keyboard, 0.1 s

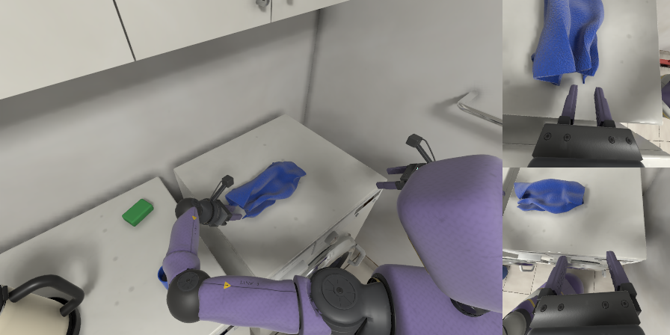R 364 535 469, -56 64 52, 68 -1 74, 60. L -67 642 434, 56 70 43, 61 0 -79, 26. Camera 707, -2 72 70, 100 3 0

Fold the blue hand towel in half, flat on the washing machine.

L> d3 f6 w3
